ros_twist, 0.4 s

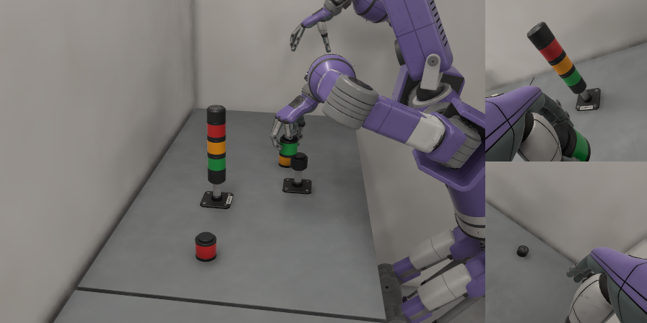R 439 -385 321, 0 0 -100, 100 0 0, 96, tips 15 -12 123, 21 106 124, 4 106 125, -13 107 122. L 479 76 163, 0 0 -100, -81 -58 0, 41, tips 15 -19 124, 24 -73 125, 6 -76 125, -10 -43 56. Base. Camera 426 1366 718, 12 -89 -43, -99 -14 1

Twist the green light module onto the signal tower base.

right_twist: {linear: {x: 0.000, y: 0.000, z: 0.000}, angular: {x: 0.00, y: 0.00, z: 0.00}}
right_gripper: {position: 0.096}
right_thumb: {thumb_x: 0.000, thumb_y: 0.000, thumb_z: 0.000}
right_index: {index_x: 0.000, index_y: 0.000, index_z: 0.000}
right_middle: {middle_x: 0.000, middle_y: 0.000, middle_z: 0.000}
right_ring: {ring_x: 0.000, ring_y: 0.000, ring_z: 0.000}
left_twist: {linear: {x: -0.032, y: -0.059, z: -0.007}, angular: {x: 0.00, y: 0.00, z: 0.00}}
left_gripper: {position: 0.026}
left_thumb: {thumb_x: 0.000, thumb_y: 0.000, thumb_z: 0.000}
left_index: {index_x: 0.000, index_y: 0.000, index_z: 0.000}
left_middle: {middle_x: 0.000, middle_y: 0.000, middle_z: 0.000}
left_ring: {ring_x: 0.000, ring_y: 0.000, ring_z: 0.000}
cmd_vel: {linear: {x: 0.000, y: 0.000}, angular: {z: 0.000}}
